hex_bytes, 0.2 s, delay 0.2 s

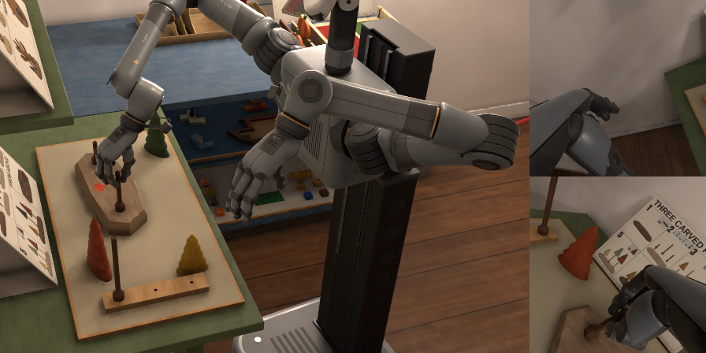R -304 1154 1525, 0 100 -1, -77 0 -64, 10, tips 17 32 123, 24 57 125, 6 59 124, -13 40 67. L 32 880 1131, 0 100 0, 72 0 69, 96, tips 17 13 122, 29 -106 123, 6 -107 125, -18 -107 121. Camera 1297, 3 59 80, 100 -5 0

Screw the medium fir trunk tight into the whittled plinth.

8007FB8008067FE9F7EB18008008007FF81D7FF8007D9805800800800800800800800800800000800800800800800800800800800800800800
